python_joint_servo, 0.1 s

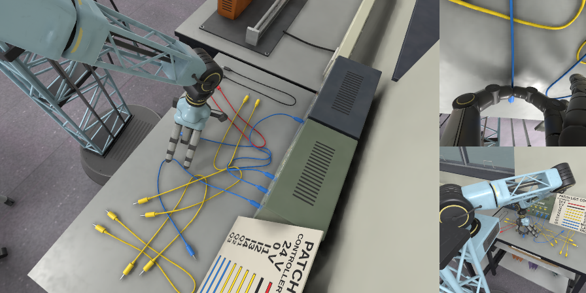R joints 47 86 45 105 -96 57 141, 578 -125 22, -15 -15 -98, 14 -98 13, 0, tips 0 -12 159, 30 115 165, 0 8 161, -30 112 168. Torso joints 859. Camera 811 -469 712, -15 44 -89, 93 37 3
arm.servo_j([0.816, 1.506, 0.780, 1.831, -1.672, 1.003, 2.455])
arm.gripper.move(0.000)
arm.move_thumb(0.000, -0.012, 0.159)
arm.move_index(0.030, 0.115, 0.165)
arm.move_middle(0.000, 0.008, 0.161)
arm.move_ring(-0.030, 0.112, 0.168)
torso.move(0.859)

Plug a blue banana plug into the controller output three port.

arm.servo_j([0.818, 1.493, 0.785, 1.841, -1.660, 1.006, 2.452])
arm.gripper.move(0.001)
arm.move_thumb(0.000, 0.000, 0.151)
arm.move_index(0.030, 0.107, 0.170)
arm.move_middle(0.000, -0.011, 0.149)
arm.move_ring(-0.030, 0.109, 0.169)
